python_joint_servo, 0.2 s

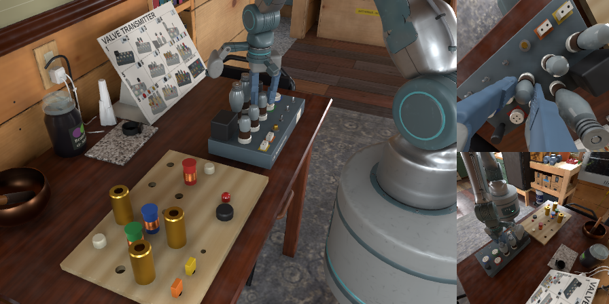R joints 21 39 106 0 35 21, 530 -194 111, 0 0 -100, 67 74 0, 30. Torso joints 184. Camera -32 693 696, 48 -64 -59, -80 -60 0
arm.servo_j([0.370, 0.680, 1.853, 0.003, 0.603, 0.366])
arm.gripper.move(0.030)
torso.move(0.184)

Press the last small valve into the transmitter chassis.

arm.servo_j([0.370, 0.700, 1.850, 0.000, 0.586, 0.369])
arm.gripper.move(0.000)
